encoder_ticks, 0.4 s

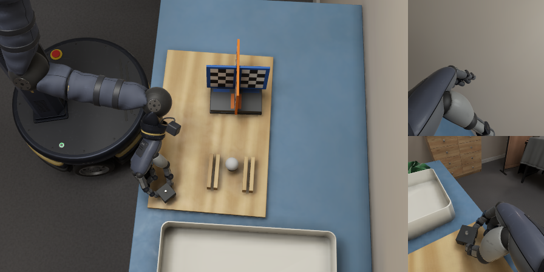R joints -10 13 21 91 -36 -87 146, 299 -586 40, 32 -54 -78, -86 -51 0, 17, tips 15 24 124, 16 68 125, 6 44 68, -10 40 60, -21 39 55. L joints 1 15 -13 116 32 -19 80, 553 89 354, 46 -88 11, -89 -46 3, 96, tips 15 12 123, 21 -106 124, 4 -106 125, -13 -107 122, -28 -104 102. Torso joints 840. Camera 369 -984 1375, 4 36 -93, 99 -15 -2
1932,2199,2283,3085,1642,1056,3711,17,15,24,124,16,68,125,6,44,68,-10,40,60,-21,39,55,2054,2215,1896,3372,2409,1828,2958,96,15,12,123,21,-106,124,4,-106,125,-13,-107,122,-28,-104,102,840

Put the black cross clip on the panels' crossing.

1924,2205,2294,3152,1652,1011,3667,2,19,58,111,21,35,110,6,44,64,-10,41,57,-21,40,52,2055,2214,1897,3372,2409,1827,2958,96,15,12,123,21,-106,124,4,-106,125,-13,-107,122,-28,-104,102,840
